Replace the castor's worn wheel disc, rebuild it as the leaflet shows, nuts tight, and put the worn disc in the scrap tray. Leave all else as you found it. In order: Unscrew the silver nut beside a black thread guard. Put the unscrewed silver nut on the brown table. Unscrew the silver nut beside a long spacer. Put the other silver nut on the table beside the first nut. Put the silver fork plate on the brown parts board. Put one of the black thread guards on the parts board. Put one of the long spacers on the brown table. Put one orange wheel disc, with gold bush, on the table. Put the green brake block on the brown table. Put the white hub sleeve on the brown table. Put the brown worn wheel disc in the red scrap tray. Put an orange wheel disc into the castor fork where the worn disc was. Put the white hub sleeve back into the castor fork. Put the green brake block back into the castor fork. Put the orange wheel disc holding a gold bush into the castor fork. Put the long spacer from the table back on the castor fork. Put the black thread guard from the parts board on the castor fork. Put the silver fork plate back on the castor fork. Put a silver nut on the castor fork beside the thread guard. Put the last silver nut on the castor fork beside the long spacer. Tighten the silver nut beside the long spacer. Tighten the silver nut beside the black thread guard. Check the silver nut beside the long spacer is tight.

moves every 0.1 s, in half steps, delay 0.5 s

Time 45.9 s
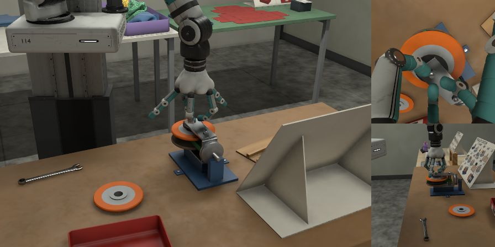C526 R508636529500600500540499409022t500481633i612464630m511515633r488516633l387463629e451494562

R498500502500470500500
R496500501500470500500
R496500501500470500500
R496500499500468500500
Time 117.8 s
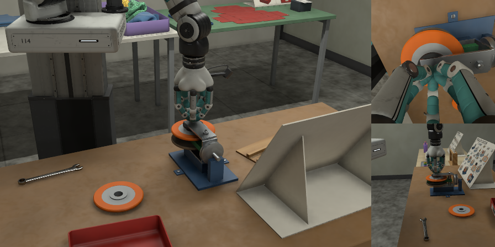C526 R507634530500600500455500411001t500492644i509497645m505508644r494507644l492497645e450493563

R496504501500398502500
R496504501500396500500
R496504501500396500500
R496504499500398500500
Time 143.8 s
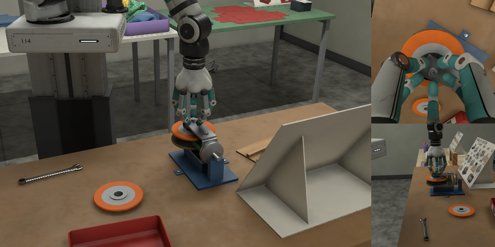C526 R507635529500600500479500402032t500476647i523492647m515520647r486520646l477493647e450493562

R498498502498606500500
R500498502500590500500
R500498502500568498500
R498498502500540498500
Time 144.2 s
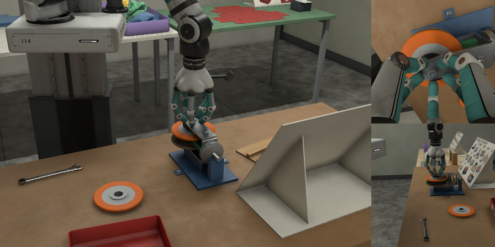C526 R507635529500600500417500444032t500476647i523492647m515520647r486520646l477493647e451493562

R498498502500514500500
R498498502
hold
Rt500501500i499501500m499499500l501500500
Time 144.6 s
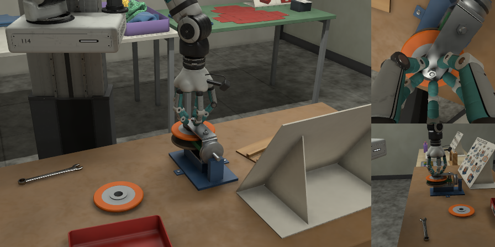C526 R507635529500600500401500511032t500476647i523492647m515520647r486520646l477493647e451493562

Rt500504500i495502500m497496500r502497500l504501500
Rt500505500m496496500r502496500l505501500
Rt500505500i495502500m496495500r503496500l505502500
Rt500505500i494502500m496495500r503496500l505502500
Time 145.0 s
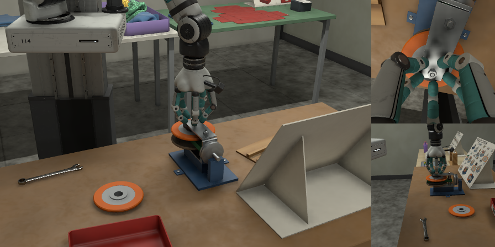C526 R507635529500600500403500522032t500476647i523492647m515520647r486520646l477493647e451493562

Rt500505500i494502500m496495500r503496500l505502500
Rt500505500i494502499m496495499r503496500l505502500
Rt500505500i494502499m496495499r503496500l505502500
Ri494502500r503496500l505502500
Rt500500499i500500499m500499499r503495499l501500499
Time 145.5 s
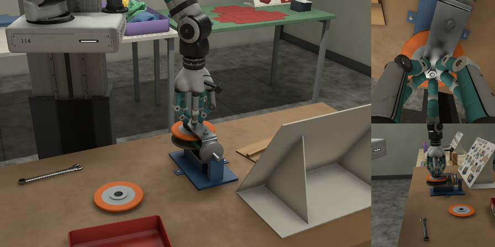C526 R507635529500600500403500522022t500482647i518494647m511515647r488516647l482494647e451493562

Rt500504497i495501496m497494496r503496497l506501496
Rt500508496i490503494m494490494r505493494l510503494
Rt500508496i489504494m493491494r505493494l510504494
R498498502500484500500
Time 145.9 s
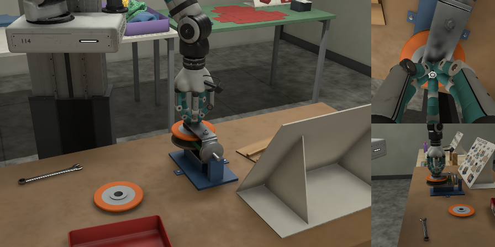C526 R507635529500600500403500522012t500486647i512496647m508511648r491512647l486496648e450493562

R498498502500462500500i490503494
R498498502500434500500l509503495
R498498502500412500500
R498498502500402500500
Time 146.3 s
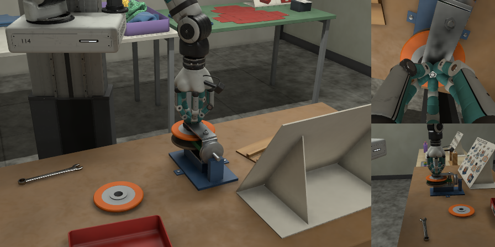C526 R507635529500600500403500522010t500487647i512496647m507510647r492511646l487496647e451493562

R498498502500400500500
R496496501500400500500
R496496501500398500500
R496498501500398500500
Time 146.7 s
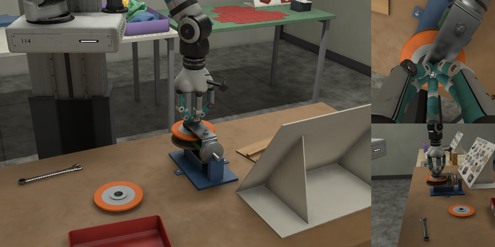C526 R507635529500600500401500486010t500487646i512497647m507511647r492511646l487496646e451493562

R498498502500400500500m495490494r506494496
R498498502500400500500
R498498502500398500500
R498498502500398500500
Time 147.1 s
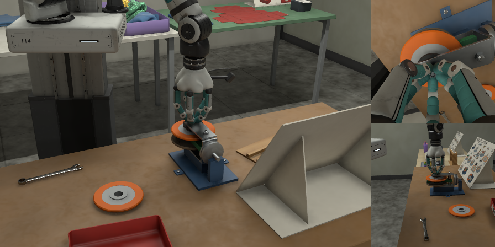C526 R507635529500600500436500423009t500487647i512496647m507510647r492510646l488496646e450493563

R498498502500398500500
R498498500500400500500
R498498500500400500500
R496498499500398500500
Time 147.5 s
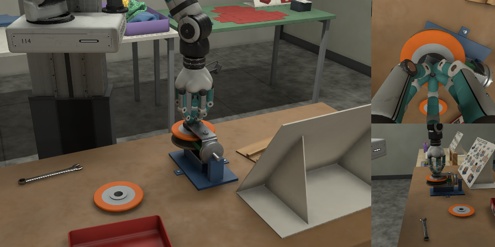C526 R507635530500600500506500400010t500487647i512496647m508510647r492511646l488496646e450493563

R496498499500398500500
R496498499498398500500
R498498500498400500500
R498498500500400500500i489503494m493490494r504494496l508501496
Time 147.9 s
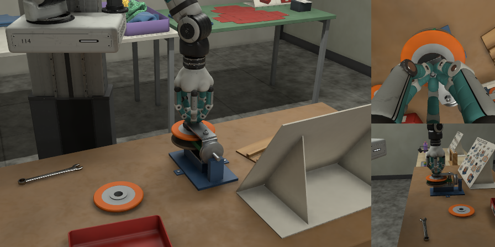C526 R507635530500600500573500431009t500487647i512496647m508510647r493511646l488496646e450493563

R498498500500398500500
R498498500500398500500
R498498500498398500500
R498498500498398500500
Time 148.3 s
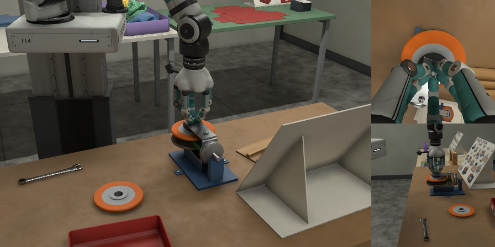C526 R507635530500600500600500500010t500487646i512496647m508510647r493511646l488497646e450493563

R498498500500400500500
R498498500500400500500
R498496502498398500500
R498496502498398500500
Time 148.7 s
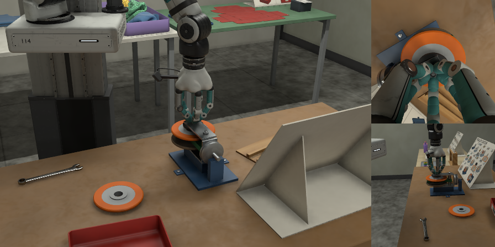C526 R507635529500600500573500568010t500487646i512496647m508510647r493511646l488496646e450493562

R498496502500400500500
R498496502500416500500
R498496502500438500500
R498496502500464500500
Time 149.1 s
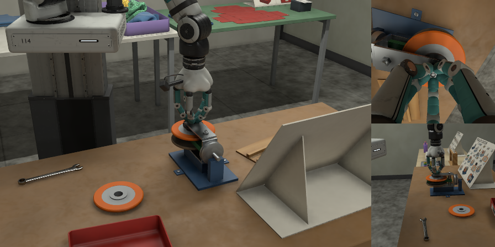C526 R507635529500600500507500600010t500487646i512496647m508510647r492511646l488496647e450493563

R498498502500486500500
R498498502
hold
Rt501506497m493489493l508503496
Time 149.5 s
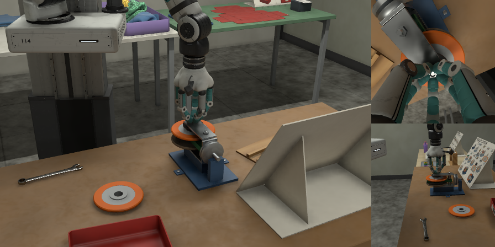C526 R507634529500600500443500582010t500487646i512496647m507510647r492511646l488496647e450493563

hold
R498496502
R498494502
R498492500
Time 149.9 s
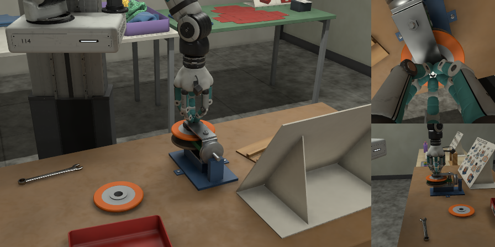C526 R507634529500600500435500576010t500487646i512496647m507510647r492511646l488496647e450493563

R498490500
R500486502
R499484504500502500500
R497482504500504500500
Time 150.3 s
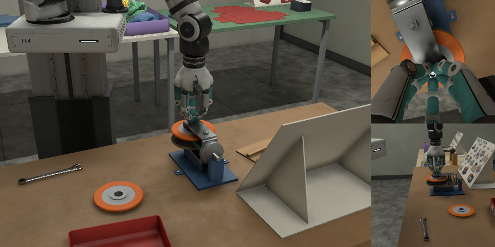C526 R507633529500600500435500576010t500487647i512496647m507510647r492511646l487496647e450493563

R494480501500508500500
R490478503500510500500
R484480502500512500500
R482482501500514500500
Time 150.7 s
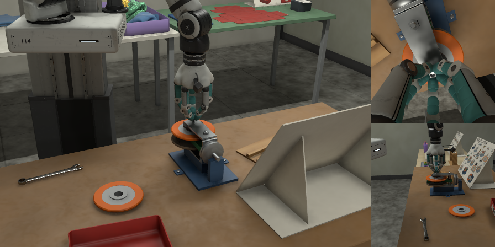C526 R507631529500600500435500576010t500487647i512496647m507510647r492511646l487496647e449491563

R477486503500516500500
R475490505500518500500
R469496506500520500500t501507497i489504494r505495497l508502496
R465500505500522500500
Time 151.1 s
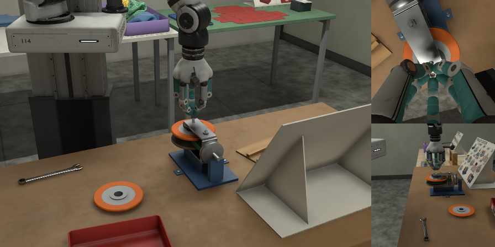C526 R506627530500600500441500580010t500487647i512496647m507510647r492511646l487496647e446489565

R461500505500524500500
R461500505500526500500
R461500507500526500500
R461500507500528500500
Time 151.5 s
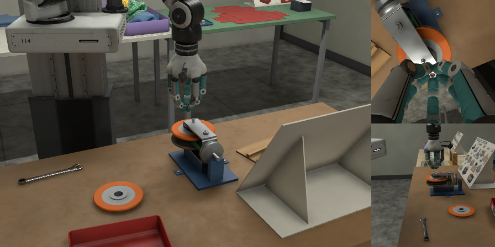C526 R501626530500600500452500588010t500487647i511496647m507510647r492511646l487496647e443486566

R459500506500528500500
R457498506500530500500
R457500506500532500500
R457500506500532502500
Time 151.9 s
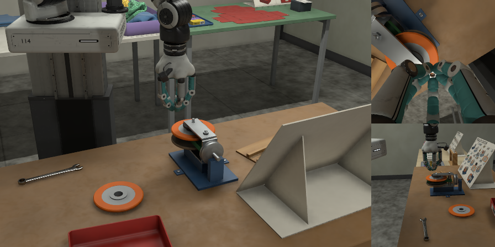C526 R493626531500600500469500595010t500487647i511496647m507510647r492511647l487496647e439483566

R457502504500532502500
R457504504500532500500
R457506506500532500500
R456508508500532500500
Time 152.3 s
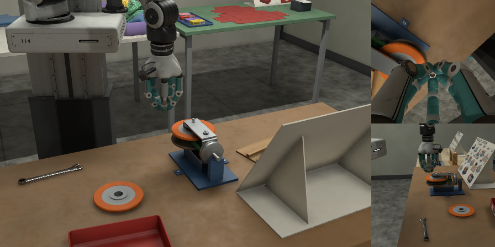C526 R484626532500600500492500600010t500487647i511496647m507510647r492511647l487496647e435481567

R460512509498534500500
R465518505498534500500
R469524504500532500500
R471528504500532500500
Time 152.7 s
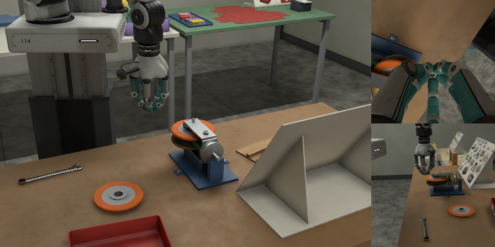C526 R475627533500600500516500599010t500487647i511496647m507510647r492511647l487496647e431479567

R475532505500532500500
R479534503500532500500
R484534502500530500500
R490534503500528500500
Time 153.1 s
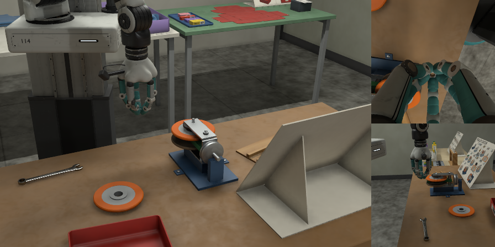C526 R468631534500600500540500592010t500487647i511496647m507510647r492511647l487496647e430479565

R493534503500528500500
R496532501500528500500t501507496i490503494m492490493
R496530501498526500500
R496528501498524500500
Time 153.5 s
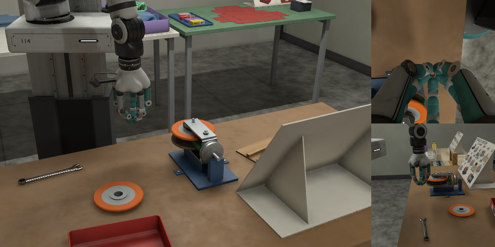C526 R464639534500600500560500580010t500487647i511496647m507510647r492511647l487496647e433482561

R498526502500522500500
R498524500500522498500
R498522500500520498500
R498520500500518500500
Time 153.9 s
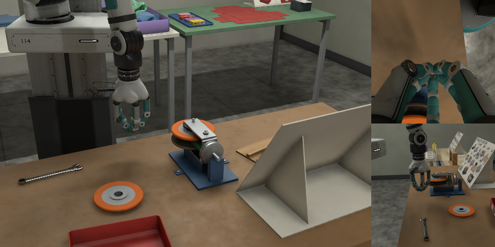C526 R463646534500600500575500566010t500487647i511496646m507510647r492511647l487496647e438487557

R498516500500514500500
R498514500500512500500
R498510502500510500500
R498508502498508500500t501507496m494489492r506494495
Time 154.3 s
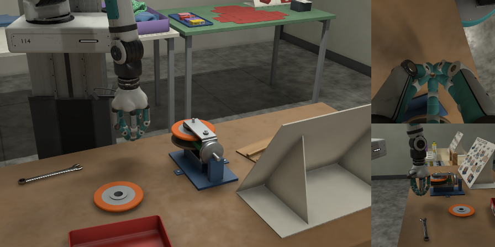C526 R463652534500600500585500553010t500487647i511497646m506511647r492511647l487496647e441491553

R498508502498506500500
R498508502
R498504502
R498502502500500498500
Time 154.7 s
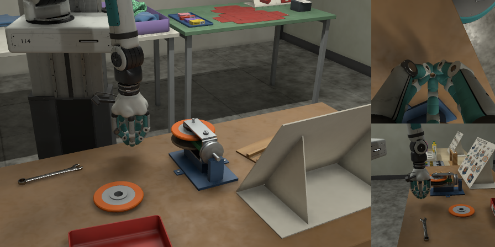C526 R463656534500600500590500544010t500487647i511497646m506511647r492511647l487496647e443494551

hold
hold
hold
R498500502
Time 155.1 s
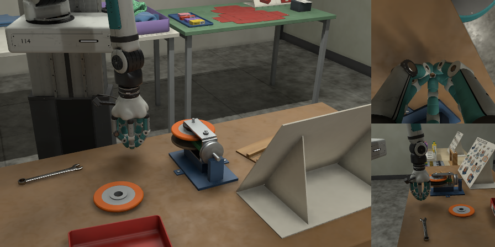C526 R463657534500600499591500542009t500487647i511496646m507510646r492511646l487496647e445496550

R496504501
R496508501
R497508504
R497506504
R497506504
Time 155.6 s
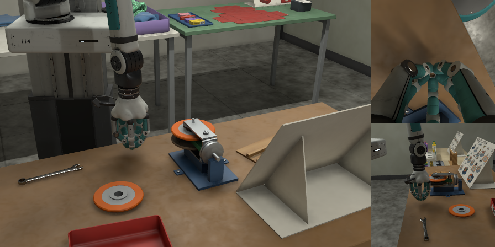C526 R463658534500600500591500542009t500487647i511496646m507510646r492511646l487496647e445496550

R500506502t501507496m494490494r505495497l509502495
R500508502
R500508502
R498508502
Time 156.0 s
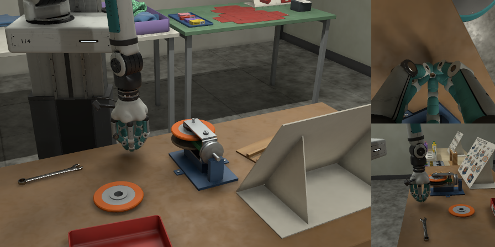C526 R462660534500600500591500542009t500487647i511496646m507510646r492511646l487496647e446497549

R498506502
R498506502
R500508502
R500508500
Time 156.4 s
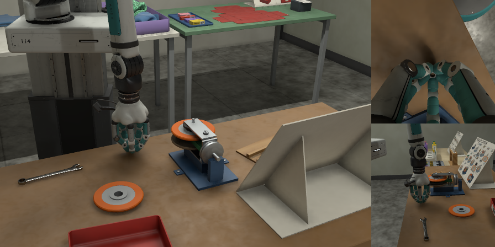C526 R463662534500600500591500542010t500488646i511497646m507510647r492511647l487496647e447499548

R498506500
R498498502
hold
hold
